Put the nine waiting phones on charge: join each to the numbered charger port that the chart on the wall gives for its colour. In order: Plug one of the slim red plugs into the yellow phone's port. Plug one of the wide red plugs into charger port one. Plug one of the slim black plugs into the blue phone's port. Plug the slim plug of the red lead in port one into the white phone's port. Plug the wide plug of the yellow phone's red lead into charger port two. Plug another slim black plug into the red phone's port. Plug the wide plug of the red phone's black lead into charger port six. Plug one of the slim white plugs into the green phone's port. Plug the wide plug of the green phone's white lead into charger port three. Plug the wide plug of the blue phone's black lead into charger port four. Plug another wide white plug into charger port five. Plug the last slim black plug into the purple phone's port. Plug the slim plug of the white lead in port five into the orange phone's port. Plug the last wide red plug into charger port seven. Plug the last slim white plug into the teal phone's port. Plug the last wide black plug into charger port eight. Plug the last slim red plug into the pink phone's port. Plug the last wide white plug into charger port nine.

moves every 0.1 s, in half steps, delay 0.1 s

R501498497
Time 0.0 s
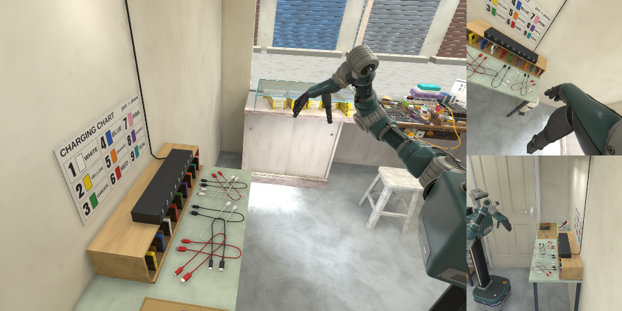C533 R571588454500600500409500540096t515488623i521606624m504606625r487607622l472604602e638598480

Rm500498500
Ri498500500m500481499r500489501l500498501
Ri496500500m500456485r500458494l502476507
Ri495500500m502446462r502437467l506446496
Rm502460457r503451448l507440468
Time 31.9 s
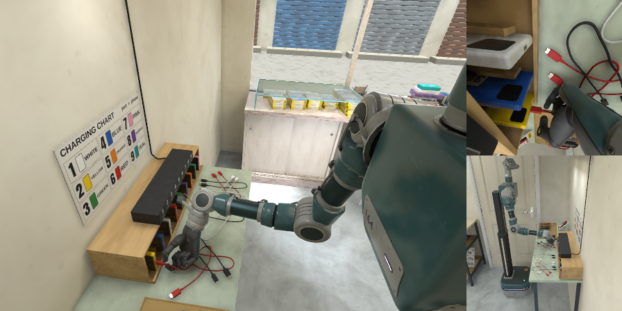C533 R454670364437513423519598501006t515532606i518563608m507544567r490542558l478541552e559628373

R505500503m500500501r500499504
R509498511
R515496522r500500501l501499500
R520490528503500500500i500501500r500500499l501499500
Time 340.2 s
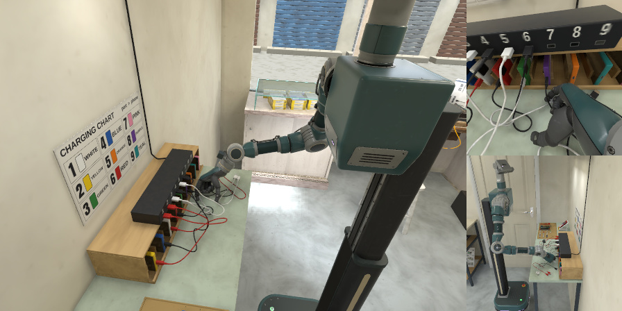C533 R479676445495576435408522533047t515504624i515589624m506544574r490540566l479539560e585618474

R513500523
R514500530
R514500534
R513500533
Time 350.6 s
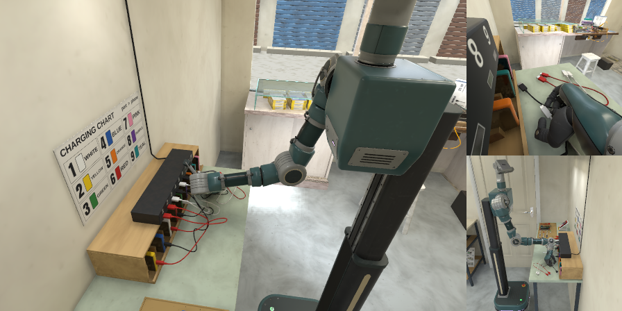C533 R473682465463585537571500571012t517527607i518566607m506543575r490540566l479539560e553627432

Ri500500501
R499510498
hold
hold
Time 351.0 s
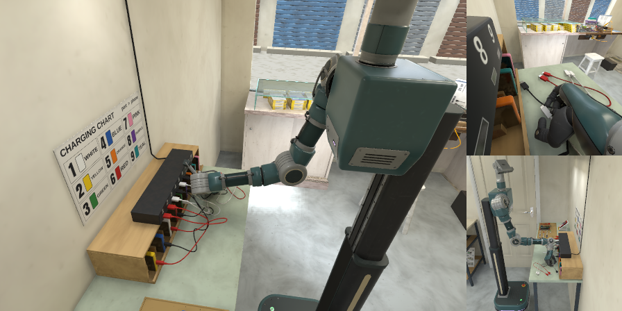C533 R473682465462585536569501572012t517527607i518566607m506543575r490540566l479539560e554627433

R499502498
R500496497501498502500i499501502
R499496496503500500500
R499496493503500500500
R498498491
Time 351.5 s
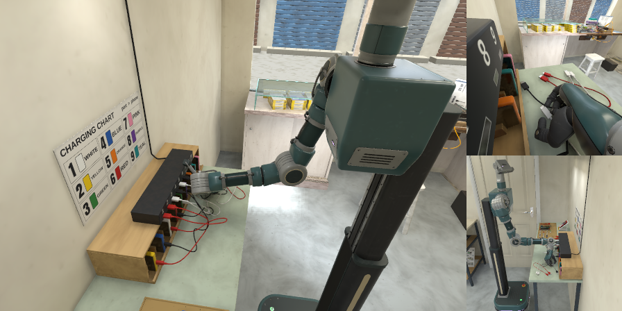C533 R473682465462585536569500573012t517527607i517566608m506543575r490540566l479539560e554628433

R498500491
R498504491i500499499
R499508493
R501510494
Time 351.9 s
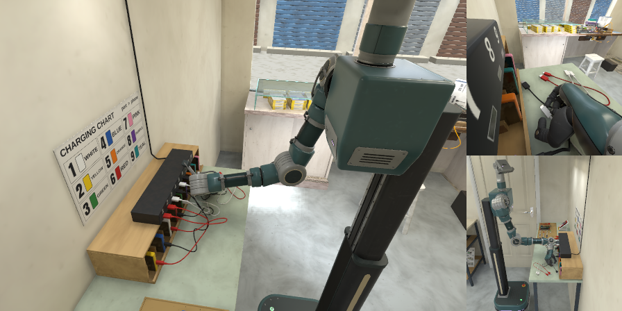C533 R472682464462585536569500573013t517527607i517567609m506543575r490540566l479539560e553627432

R502512496r500501500
Ri500499500
hold
Rr500500501
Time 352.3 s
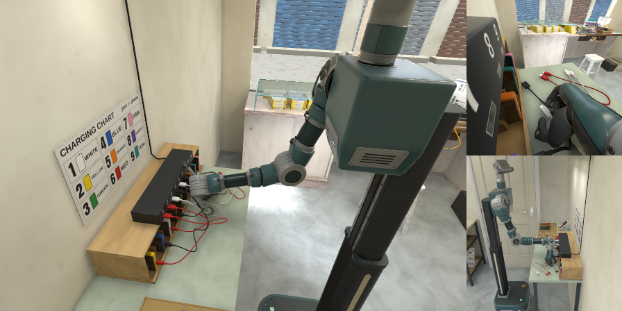C533 R472682464462585537569499573013t517527607i518566607m506543575r490540566l479539560e553627432

hold
hold
R505506496
R508502497
R506502495500500500500
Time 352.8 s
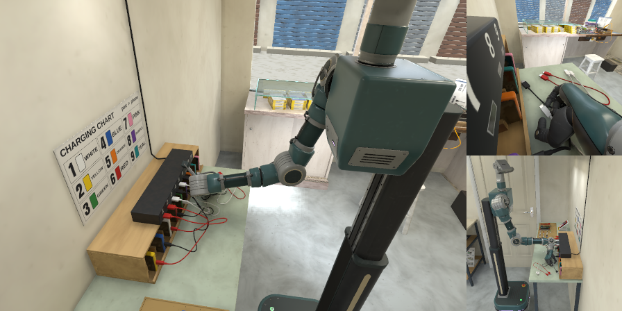C533 R472682464462585536569499573012t517527607i518566607m506543575r490540566l479539560e553627432

R507504492503500498500
R505508491
R504512492r501500501
hold
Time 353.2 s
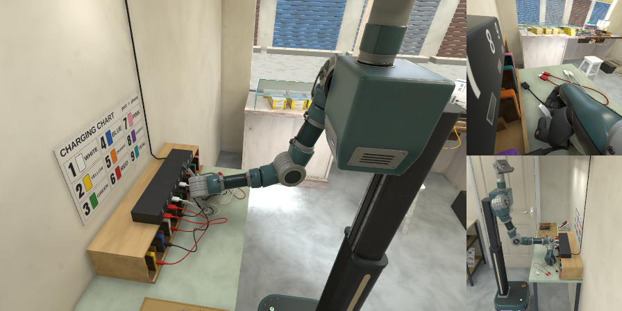C533 R472682463464585538569497573012t517527607i518566607m506543575r490540566l479539560e553627431

Ri499500501
hold
hold
Rt500505500i500495500r500500499
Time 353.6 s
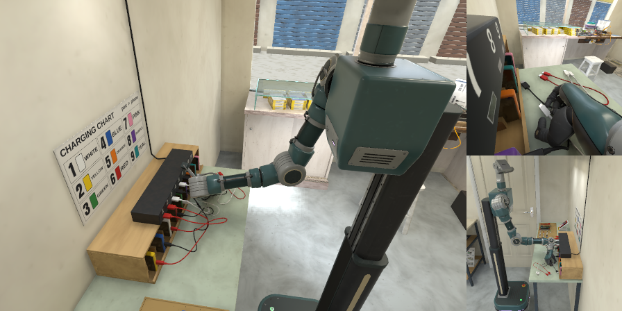C533 R472682463464585537568497573012t517528606i517566607m506543575r491540567l479539560e553627431

hold
R503510495501502502500i500501500
Rt500502500i500502500
hold
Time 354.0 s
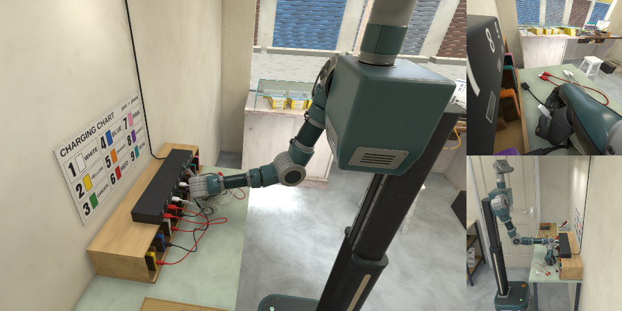C533 R472683463464585538569497573006t518532606i518564607m506543575r490540566l479539560e552627431

Rt500501500
Rt499502500
Rt499503500
R503506498
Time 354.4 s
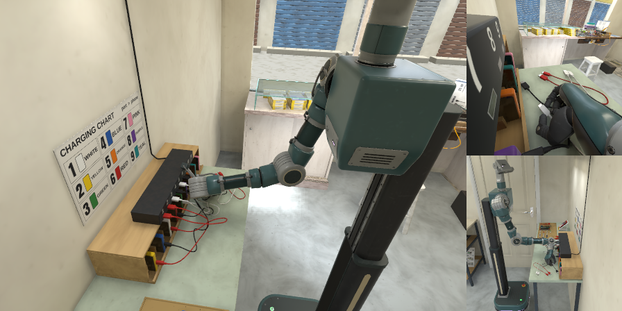C533 R472683463464585538569497573005t518534606i518564607m506543575r490540567l479539560e552627431

R503504498497500502500t500498500
Rt500501498i500497499m500500498r500500498l500500499
R503504498498502504500t501505497i501493498m500500497r500500497l500500497
R503504498t501509495i501491496m500500497r500500497l501500497
